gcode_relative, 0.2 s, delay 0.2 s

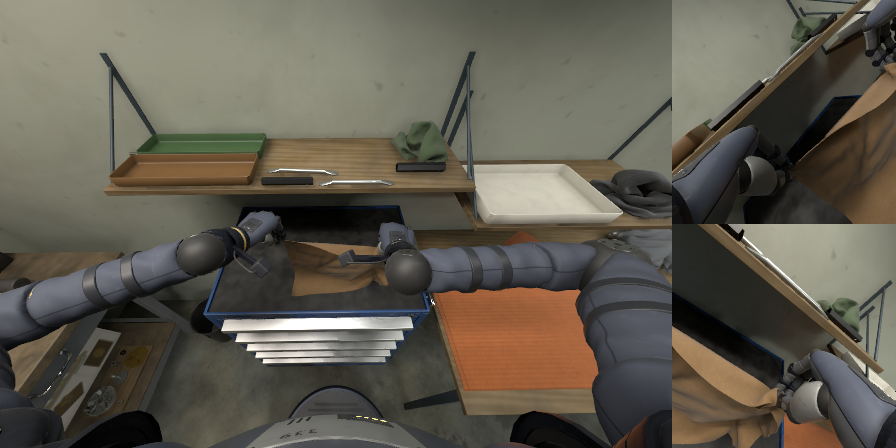R 466 -123 1166, 28 -4 -96, 95 -13 28, 0, tips 16 45 122, 22 57 125, 4 53 126, -13 49 121, -27 51 109. L 491 150 1176, 32 -15 -94, -85 39 -35, 0, tips 13 -44 124, 20 -54 127, 3 -46 125, -12 -47 122, -28 -49 109. Base. Head 0 49. Camera 128 0 1648, 66 0 -75, 0 -100 0

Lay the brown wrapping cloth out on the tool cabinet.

T1 G91 G1 X20.6 Y-0.1 Z-15.7 A-0.1 B-0.2 C0.0 S0.0
T2 G91 G1 X21.4 Y-0.4 Z-16.8 A-0.2 B-0.2 C0.8 S0.5
